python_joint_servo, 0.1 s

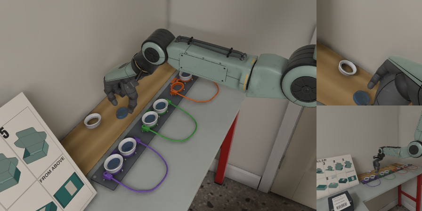R joints 1 11 81 -4 -55 7, 656 4 795, -1 1 -100, 99 -11 -1, 24, tips 20 27 149, 20 87 150, 8 53 89, -13 48 79. Torso joints 735. Base. Camera 218 587 1428, 36 -66 -66, -88 -47 0
arm.servo_j([0.010, 0.184, 1.406, -0.064, -0.955, 0.122])
arm.gripper.move(0.024)
arm.move_thumb(0.020, 0.027, 0.149)
arm.move_index(0.020, 0.087, 0.150)
arm.move_middle(0.008, 0.053, 0.089)
arm.move_ring(-0.013, 0.048, 0.079)
torso.move(0.735)
base.move(0.000, 0.000, 0.000)

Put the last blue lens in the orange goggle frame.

arm.servo_j([0.007, 0.197, 1.384, -0.059, -0.953, 0.097])
arm.gripper.move(0.018)
arm.move_thumb(0.020, 0.029, 0.148)
arm.move_index(0.020, 0.084, 0.149)
arm.move_middle(0.008, 0.052, 0.089)
arm.move_ring(-0.013, 0.049, 0.080)
